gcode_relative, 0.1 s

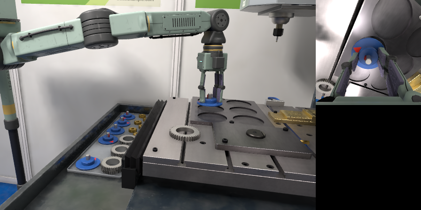R 905 108 902, 4 -6 -100, 88 48 1, 45. Base. Camera 838 -708 1111, -13 95 -29, 99 15 4

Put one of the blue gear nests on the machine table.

G91 G1 X3.2 Y0.1 Z-4.1 A-0.4 B0.6 C-0.5 S33.7
